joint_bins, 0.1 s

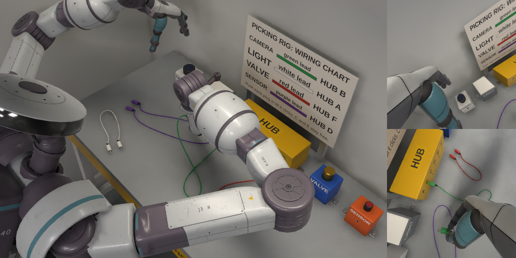R joints 130 37 -93 120 -91 77 8, 643 38 129, 26 72 -65, -11 -65 -76, 0, tips 22 43 153, 26 71 155, 9 56 78. L joints 118 54 -56 113 68 -98 51, 723 242 305, 0 0 -100, -100 0 0, 119, tips 22 14 152, 30 -130 154, 6 -130 154. Torso joints 360. Base. Camera -36 -740 1209, 45 50 -74, 75 -66 0

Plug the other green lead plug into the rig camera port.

123 124 129 127 123 115 137 0 128 128 128 128 128 128 128 128 128 128 128 128 128 128 128 128 255 128 128 128 128 128 128 128 128 128 128 128 128 128
